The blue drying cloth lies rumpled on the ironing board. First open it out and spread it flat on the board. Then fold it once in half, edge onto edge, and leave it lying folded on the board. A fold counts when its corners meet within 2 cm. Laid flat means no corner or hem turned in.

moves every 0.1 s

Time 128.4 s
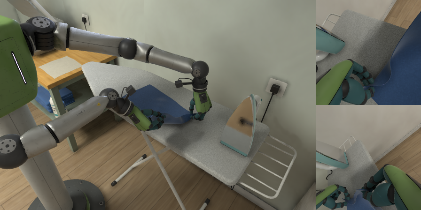C539 R502652415575535556533554423000t514540625i523548625m506551626r490543556l478542551e397625350 L538672441480591537457458580004t516461622i523443624m506441624r490460563l479460557e466612483

Li500496501
Lr500500502l500500502
Lr500500501l500500501
hold
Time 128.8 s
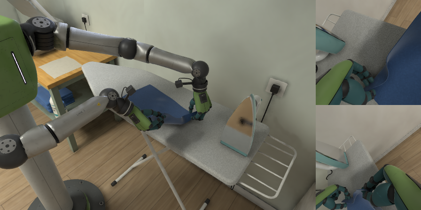C539 R502652415575535556533554423000t514540625i523548625m506551626r490543556l478542551e397625350 L538672441480591537457458580014t515468624i523439625m507439625r490460566l479461560e466612483

hold
hold
hold
hold
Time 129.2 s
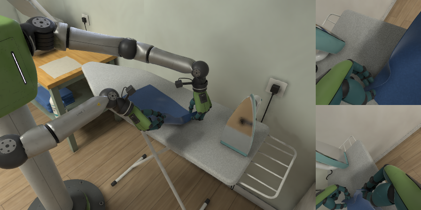C539 R502652415575535556533554423000t514540625i523548625m506551626r490543556l478542551e397625350 L538672442480591537457458580014t515468624i523438625m507439625r490460566l479461560e466612483

Lt500499500i500502500m500502500
Lt500495500i500505500m500505500
Li500505500
Lt500496500i500505500m500505500
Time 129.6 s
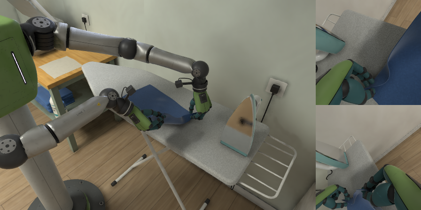C539 R502652415575535556533554423000t514540625i523548625m506551626r490543556l478542551e397625350 L538672442480591537457458580005t515464624i524443626m507444625r490460566l479461560e466612483

Lt500496500i500505500m500505500
Lt500496500i500506500m500505500
Lt500495500i500507499m500506500
Lt500493499i500508498m499506499
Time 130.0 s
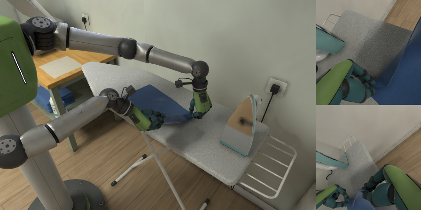C539 R502652415575535556533554423000t514540625i523548625m506551626r490543556l478542551e397625350 L538672441480591537457458580001t515464626i525447626m507448627r490460566l479461560e466612483

Lt500492498i499506498m499504498
Lt502479492i496511496m498510494r500500498l500500498
Lt504468486i494515494m498515491r500500497l501500497
Lt506465483i494517492m499517490r500500497
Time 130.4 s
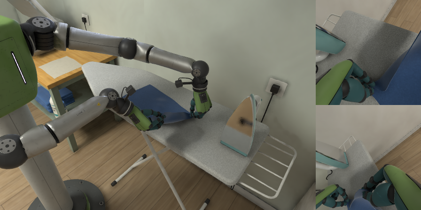C539 R502652415575535556533554423000t514540625i523548625m506551626r490543556l478542551e397625350 L538672441480591537457458580000t512461625i521449626m506449626r490460564l479461557e466612483

Lr500500497l501499497
Lt507467484r500500497
Lr500500497l500500498
Lr500500497l500500498
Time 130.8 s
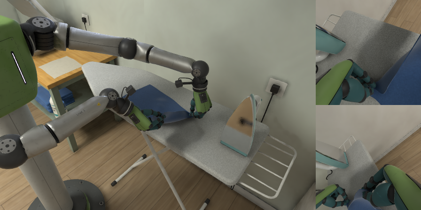C539 R502652415575535556533554423000t514540625i523548625m506551626r490543556l478542551e397625350 L538672441480591537457458580000t512461625i524453625m505449626r490460560l479460555e466612483

Ll500500498
Lr500499497l500499498
R499500500499500499500 L499498503499499500500l500499498
R498500501 L497494506498498499500
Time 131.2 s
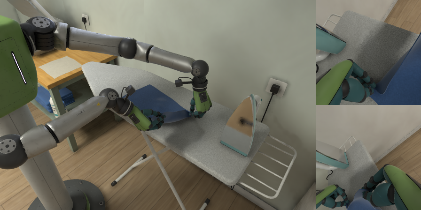C539 R502652415575535556533553422000t514540625i523548625m506551626r490543556l478542551e397625350 L537671442480591536456459580000t512461624i524453625m505449626r490459557l478459552e466612484

R495500503498501498500 L494486509496497498500r499499499l500499499
R492500504497502498500 L491479511495496497500i495513494
R490500506496502497500 L489472515494495495500r500498499e488490542
R488500507495501496500 L487468517492494495500e485487546
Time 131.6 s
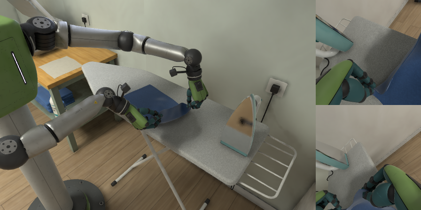C539 R499652417578535553534548419000t514540625i523548625m506551626r490543556l478542551e397626350 L533661447484595527449468580000t512461625i524453625m505450626r490458556l478458551e463610498

R486497509494500495500e496508502 L485469519491494495500t507467484
R484495510492499494500e494513503 L484474520491494494500
R483492514490496493500e492517504 L482478521491495493500
R481489516488493492500e492515503 L481481521490496493500
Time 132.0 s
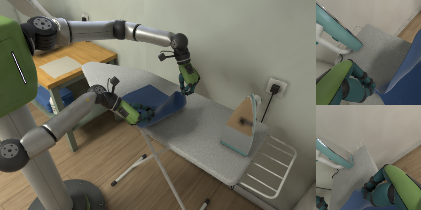C539 R492649423579534552541534415000t514540625i523547625m506551626r490543556l478542551e394631351 L526650455491599513440485579000t512461625i523453624m505450626r490457556l478458551e453604519

R480487517488492491500e492514502 L480484521490496493500
R480486518487492490500e494510501 L479485522490496493500
R481488518487492491500e497505500 L480487522491496493500
R481489518487491491500e495508500 L480489521491496492500
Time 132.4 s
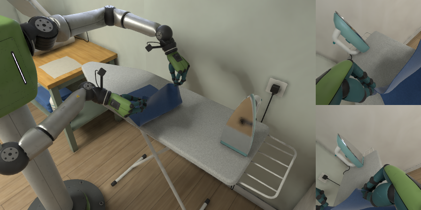C539 R483644431576534555555510417000t513540625i523547624m506552626r490543556l478542551e392636352 L517644464502600498435503576000t512461625i523453624m505450626r490457556l478458551e439593536

R481492517487491490500e491513501 L480492520491497492500t507466484
R482496517487491490500e490514501 L481495520491498493500
R484499516487491491500e490513500 L483500518492498493500
R484501515488491491500e490513500 L484502517492498493500
